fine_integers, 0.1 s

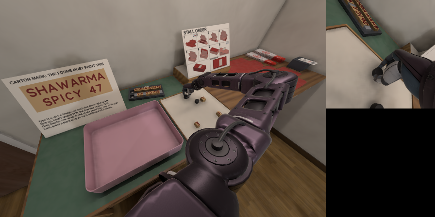R 342 -576 31, 0 0 -100, 95 -30 0, 11, tips 13 23 104, 13 56 105, 5 37 60, -8 34 54, -18 33 48. Base. Head -49 49. Camera 101 -63 522, 43 -50 -75, -76 -65 0
34208,-57557,3071,25326,18588,37,1106,1286,2276,10398,1286,5630,10512,546,3654,6004,-798,3402,5389,-1805,3320,4846,0,0,0,-8596,8488

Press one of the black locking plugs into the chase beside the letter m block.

34264,-57628,4511,25323,18588,38,0,1384,3965,9862,1483,3960,9956,546,3654,5704,-801,3404,5196,-1705,3320,4646,-3,-2,0,-8578,8488
